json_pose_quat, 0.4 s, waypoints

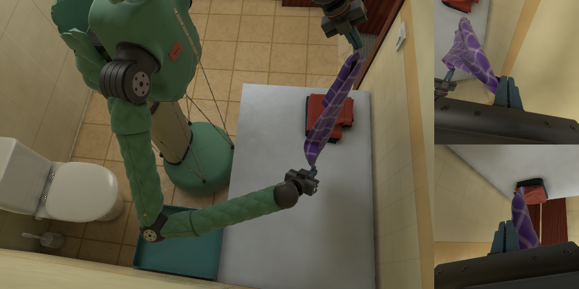R 732 -234 334, 37 71 -60, -93 23 -30, 2. L 733 45 734, 62 -11 -78, 78 24 59, 2. Base. Camera 645 -664 1547, -23 33 -92, 94 33 -11
{"right": {"position": [0.732, -0.234, 0.334], "rotation": [0.420, -0.599, 0.663, 0.157], "gripper": 0.002}, "left": {"position": [0.733, 0.045, 0.734], "rotation": [0.291, 0.596, 0.730, 0.163], "gripper": 0.002}, "base": [0.000, 0.000, 0.000]}

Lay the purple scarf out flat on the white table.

{"right": {"position": [0.748, -0.299, 0.371], "rotation": [0.388, -0.668, 0.634, -0.042], "gripper": 0.000}, "left": {"position": [0.695, 0.128, 0.601], "rotation": [0.252, 0.603, 0.736, 0.176], "gripper": 0.000}}
